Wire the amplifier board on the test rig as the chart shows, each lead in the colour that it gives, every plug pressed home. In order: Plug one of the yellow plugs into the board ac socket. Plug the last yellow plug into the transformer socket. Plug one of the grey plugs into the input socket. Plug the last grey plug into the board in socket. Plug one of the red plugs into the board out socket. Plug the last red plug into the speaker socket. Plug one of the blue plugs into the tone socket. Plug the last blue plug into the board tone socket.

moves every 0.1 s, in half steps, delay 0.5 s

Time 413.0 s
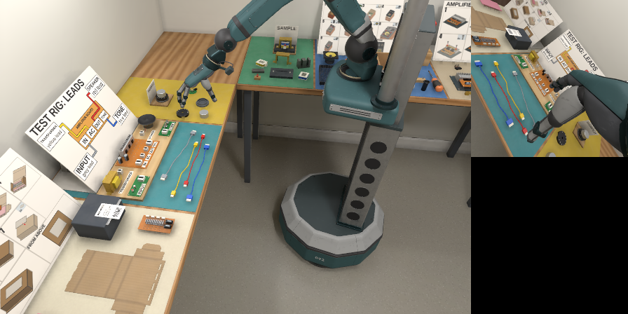C544 R458672504500600499403500477096t515488623i521606624m504606625e559574532

hold
R500496500
R500488500e500488500
R500474500e500474500
R500464500e500462500
R500454500e502458501
R500448500e504456501
R500452500e502458501
R500458500e500458500
R500458500e500456500
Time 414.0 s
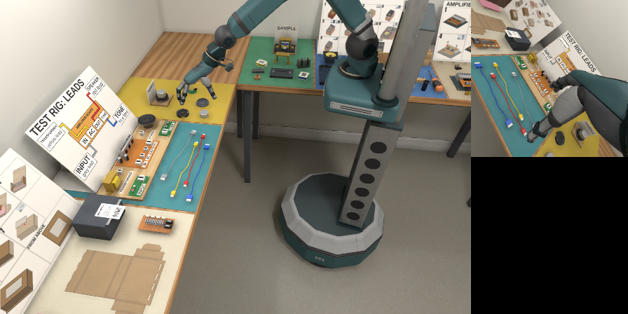C544 R458668504500600499403500477096t515488623i521606624m504606625e559572532

R502456501e500456500
R502456501e502456501
R500460500e500458500
R499460502e498460499
R499460502e500458500
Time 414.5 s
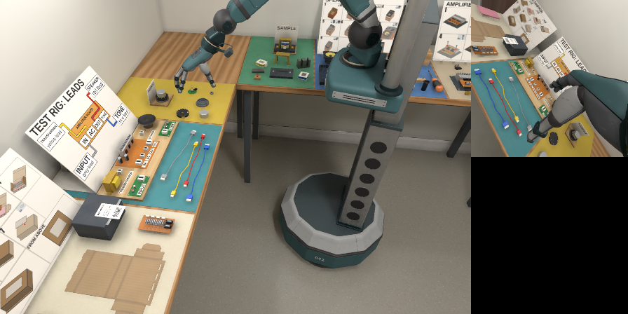C544 R458655504500600499403500477096t515488623i521606624m504606625e560560532

R500456500e500458500
R500458500e500458500
R500458500e500458500
R500460500e500458500
R500460500e500458500
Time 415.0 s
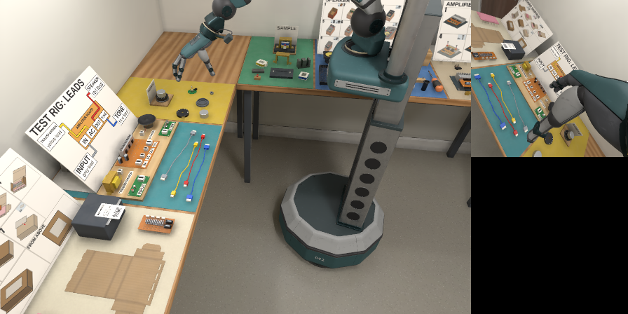C544 R458644504500600499403500477096t515488623i521606624m504606625e560549532

R500464500e498460499
R500474500e496466499
R500488500e496480499
hold
hold
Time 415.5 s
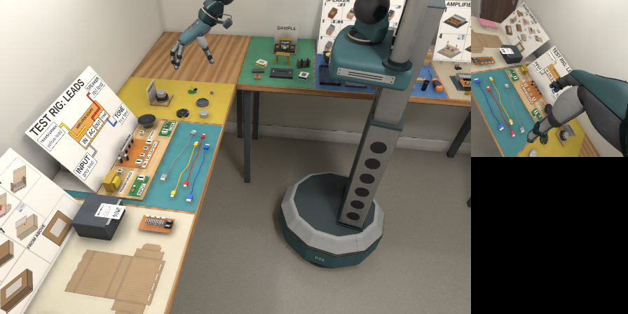C544 R458633504500600499403500477096t515488623i521606624m504606625e560538532

hold
hold
hold
B500500503
B500500509
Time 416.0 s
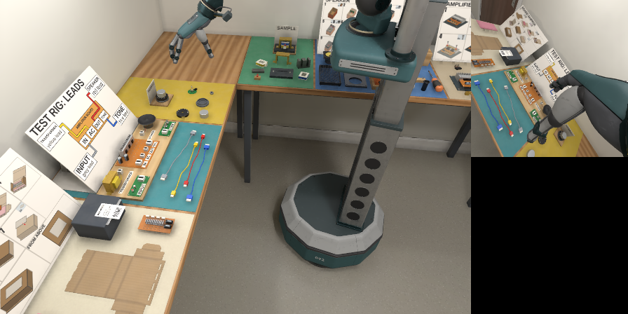C544 R458629504501600499403500477096t515488623i521606624m504606625e559531532

B500500517
B500500526
B500500534
R502498499 B500500541
B499500548
B499500555
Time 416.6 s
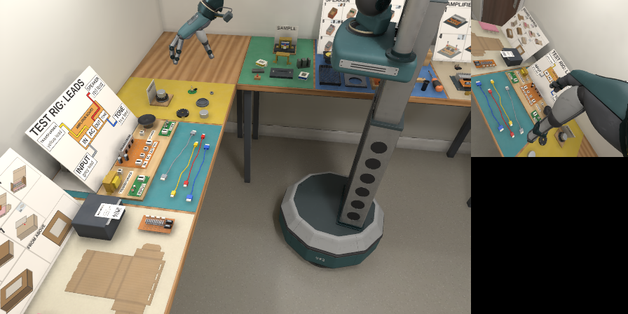C544 R458628501500600499403500476096t515488623i521606624m504606625e559531532

R501500498 B500500562
B500500567
B499500572
B499500575
B500500579
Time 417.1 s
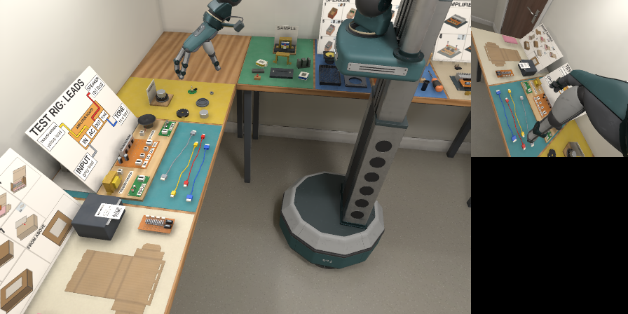C544 R466628477501600499408500462096t515488623i521606624m504606625e561531523

B500500582
R500500500 B499500583
B499500584
B499500585
B500500585
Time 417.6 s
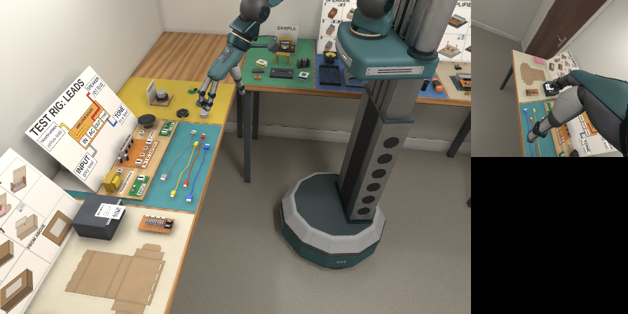C544 R488628439501600499421500439096t515488623i521606624m504606625e567531508

R500500500 B500500583
B500500581
B499500577
B499500573
B499500569
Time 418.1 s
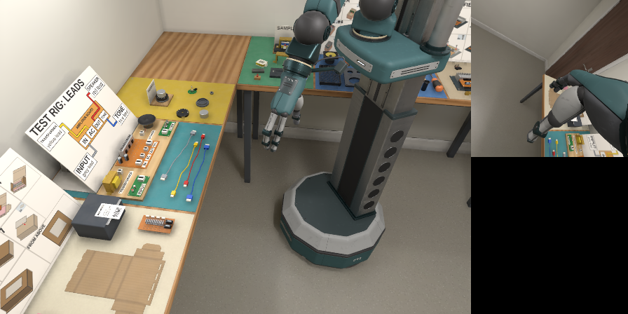C544 R525628402501600500443500418096t515488623i521606624m504606625e579531493

B500500564
B500500558
R498500499 B500500552
B499500545
B499500536
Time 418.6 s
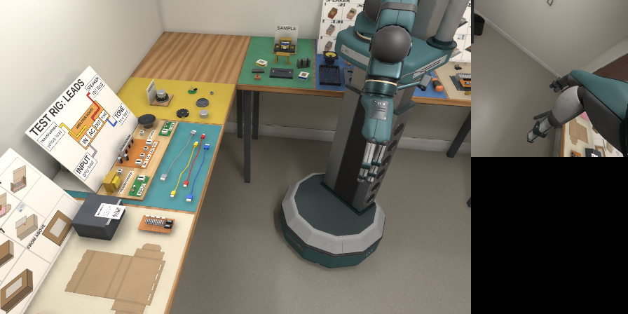C544 R569628380501600500469500405096t515488623i521606624m504606625e594531482

R499498502 B500500529
R498498501 B500500521
B500500513
R498500499 B501500505
B508500504
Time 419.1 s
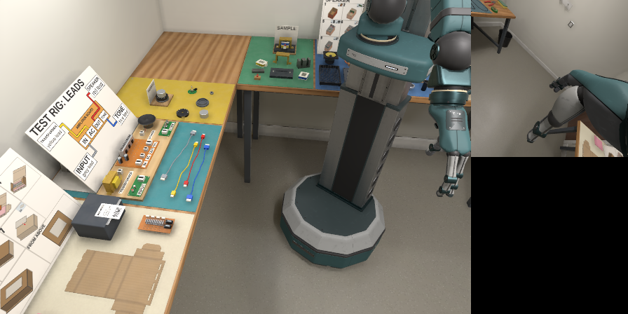C544 R600628372501600500488500401096t515488623i521606624m504606625e607531477

B519500507
B532500512
B543501517
B553501521
B560501523
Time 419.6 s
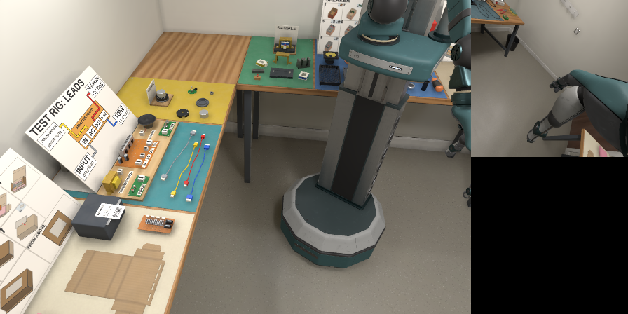C544 R609628371501600500494500400096t515488623i521606624m504606625e611531476

B564501524
B565502526
R502500501 B563502526
B559501523
B553501519
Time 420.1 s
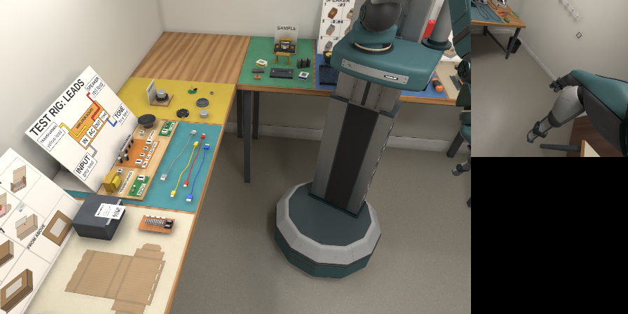C544 R606628354501600500499500400096t515488623i521606624m504606625e603531461

B543501517
R499498502 B532501513
B519500507
B508500501
B502500493
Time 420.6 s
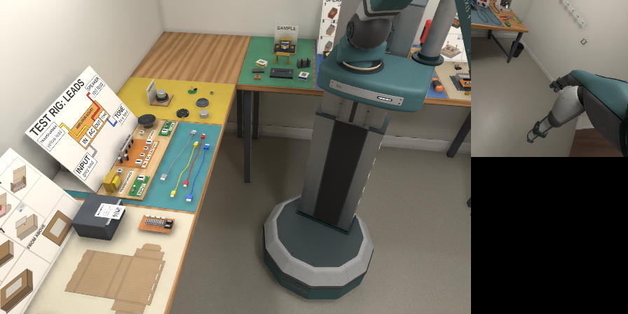C544 R604628326501600500508500400096t515488623i521606624m504606625e591531433

B502500484
B503500473
R496502499 B505500463
B507500454
R498500501 B509500446
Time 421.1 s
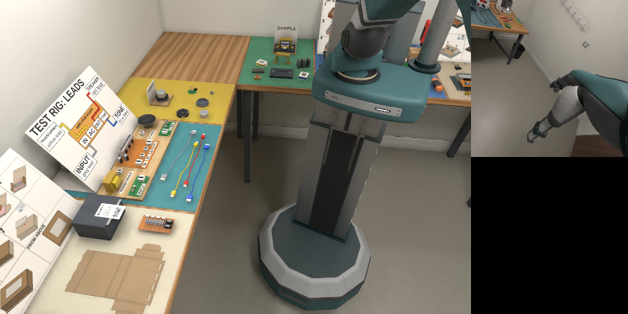C544 R603628316501600501511500401096t515488623i521606624m504606625e586531420

B510500437
R496500499 B511499430
B512499425
B512499422
B512499420
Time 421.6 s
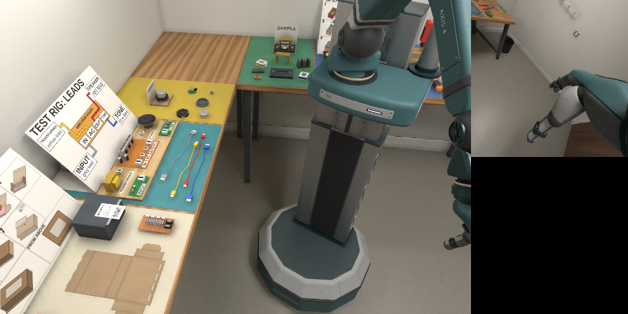C544 R580628313501600500499500400096t515488623i521606624m504606625e578531418

B513499418
B513499418
B513499419
B512499422
B512499427
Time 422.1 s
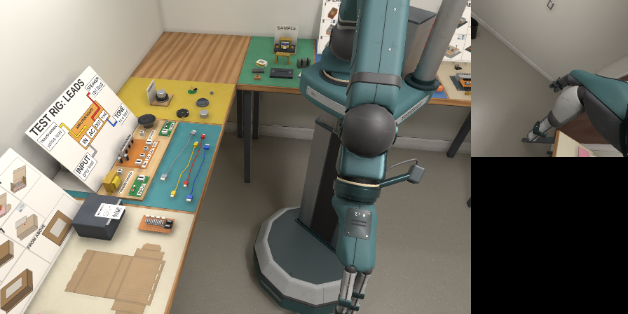C544 R531628316501600500472500404096t515488623i521606624m504606625e558531418

B511499432
B510499438
B508500446
R502500501 B507500455
B506500464
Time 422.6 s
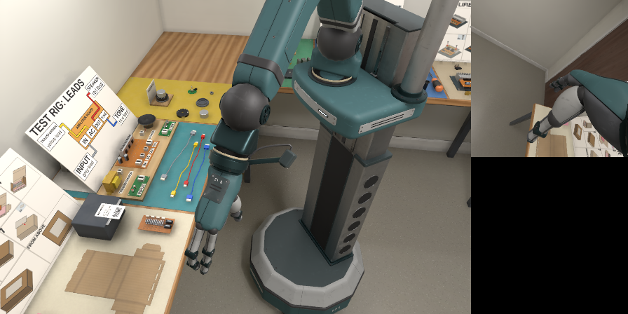C544 R480628335501600500445500416096t515488623i521606624m504606625e536531424

B504500473
R500500500 B502500484
R502498499
hold
hold
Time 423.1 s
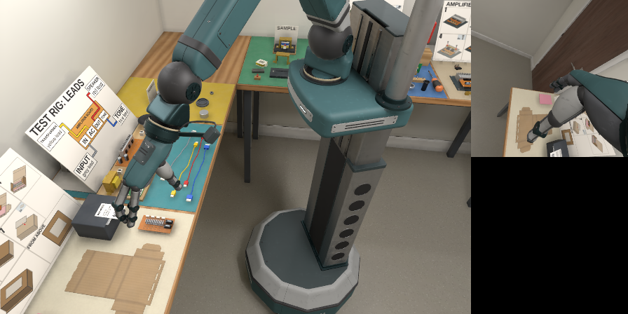C544 R450628356501600500429500429096t515488623i521606624m504606625e521531432

hold
hold
hold
hold
Ri499500500m500492500
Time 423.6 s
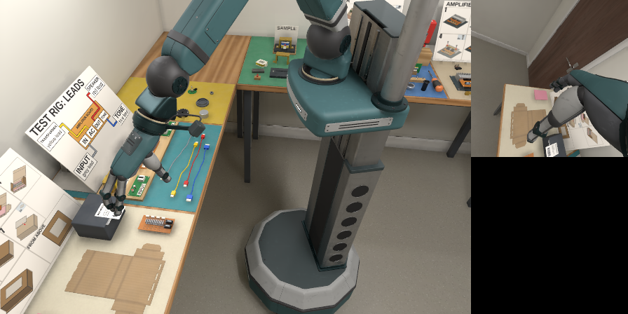C544 R445628360501600499426500432096t515488623i521606624m504606625e518531435

Ri497500500m500470494
Ri495500500m501447474
Ri495500500m502449453
Rm502470457
Rm501490475
Rm500499492
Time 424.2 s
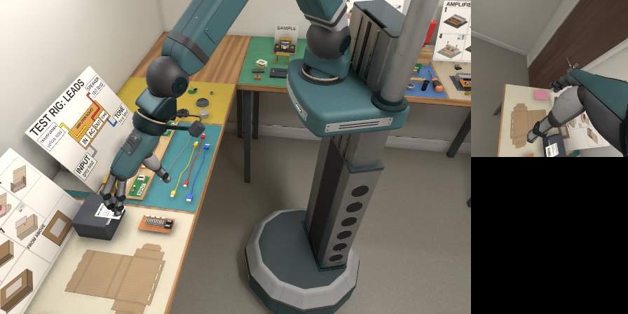C544 R445628360501600499427500432096t515488623i521606624m504601625e518531435

Rm500499498
Rm500500499
hold
hold
hold
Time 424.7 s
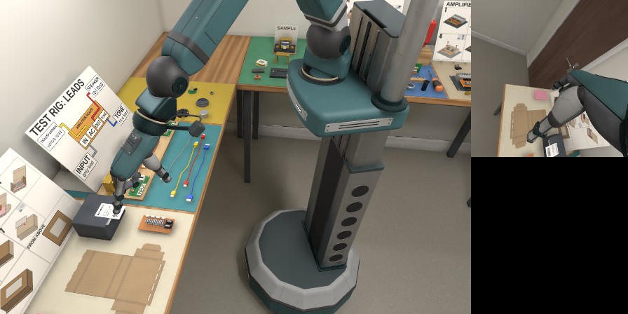C544 R445628360501600499427500432072t515488623i515605624m506544576e518531435

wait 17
R494508521500504500500t500501500i500499500
R487518540500506500500t500502501i500498501
R482522551500508500500
R479520552500508500500t500503501i500498501
R479520554502508501500t500502501
R479518554502508501500t500503501i500499500
R479520554500508500500t500506501i500496501m500500499
R481522553500508500500t500503500i500497500m501500500
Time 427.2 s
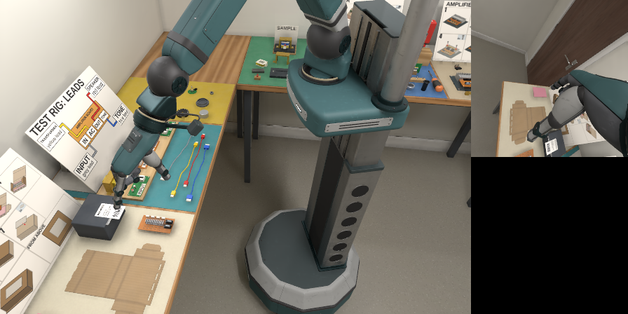C544 R443631365501600499424500434070t515489623i515604624m506544574e518530436

R480522555500510500500t500506501i500495501m500500499
R482520555502510501500t500500499i500502499m500500501
R480518555502508501500t500506501i500499500m500500499
R480518557502508501500t500500499i500506498m500500501
R479520554499510502500i500505498
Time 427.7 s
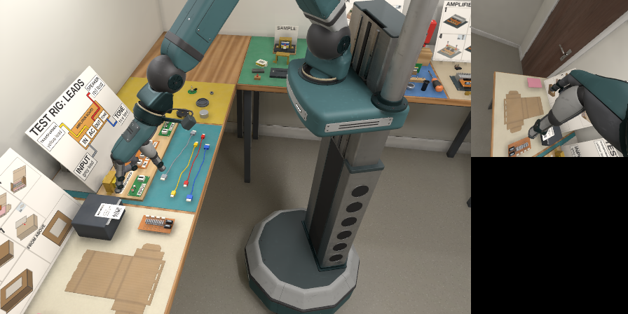C544 R438636379500600500419500441061t515495625i515598626m506544574e516530440

R481524553499510502500t500499499i500506498
R485524554502510501500i500505498
R487522554502508501500t500502500
R486520556502510501500
R488522557502510501500t500506501m500500499
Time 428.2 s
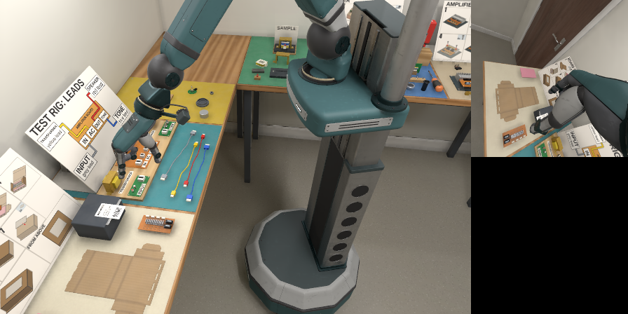C544 R433641393500600501415500448054t515499625i515592627m506544574e513530444

R490522557502510501500t500516501i500493501m500500497
R490522557502510501500t500502500i500499498m500500499
R491522556502510501500t500505500i500502500
R493526556502510501500t500511499i500495500m500500498
R494524557502510501500t500497499i500504498m500500501
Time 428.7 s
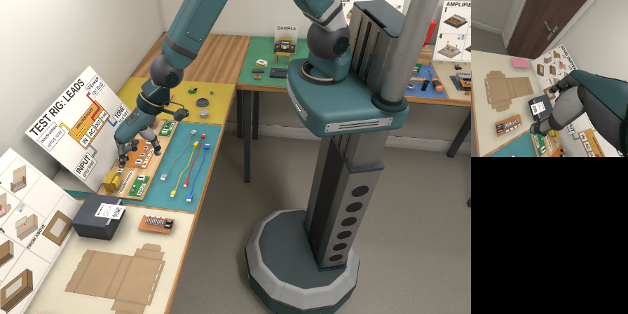C544 R429647407499600501410500456054t516499624i515593627m506544575e509531448

R496522557502510501500t500495500i500499498
R496520559502510501500
R498520558502510501500t500503500i500506500
R500520558502510501500t500516499i500493502m500500498
R502522559502510501500t500502500i500495499m500500501
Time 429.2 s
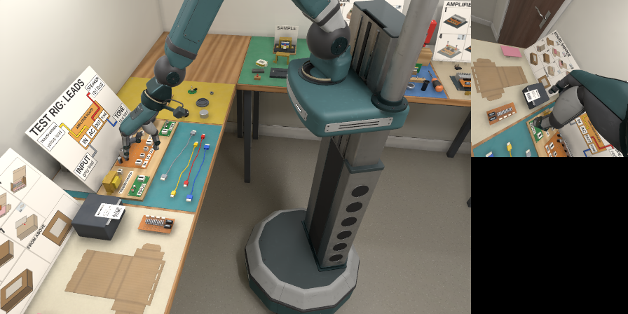C544 R427654421499600502407500464037t515513625i516588628m506544572e506532452

R501522556502510501500i500495498m500500501
R503526557502510501500t500495500i500499498m500500501
R503524557502510501500t500504500i500501500
R505524557502510501500t500516498i500492500m500500497
R507526556502510501500t500503500i500495500m500500499
